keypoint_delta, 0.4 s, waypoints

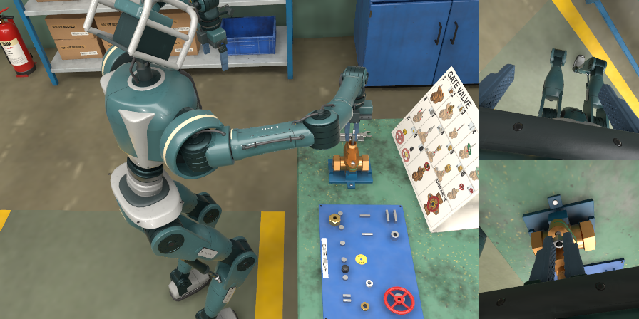R 252 1090 1106, -2 98 -19, 100 0 -8, 12. L -165 909 1329, 0 100 0, 53 0 -85, 110. Base. Camera 1196, -7 72 69, 100 9 0

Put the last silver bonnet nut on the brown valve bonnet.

R499503500513501499488501501 L500500500 B500500500
